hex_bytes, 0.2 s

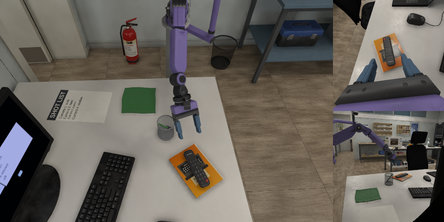R 96 752 474, 23 76 -60, -93 0 -36, 68. Camera 924, 0 79 61, 100 -1 0

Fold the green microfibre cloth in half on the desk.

7498176287C775685F5C7
